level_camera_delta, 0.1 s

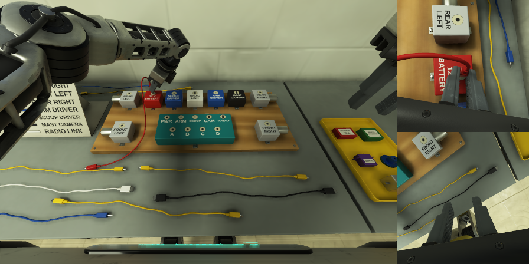R 280 163 181, 0 100 0, 94 0 -34, 30. L -178 362 490, -55 82 14, 24 0 97, 11. Base. Head 0 53. Camera 450, 0 80 60, 100 0 0

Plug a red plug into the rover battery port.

R500500500 L501507500500500500489 B500500500 E500500
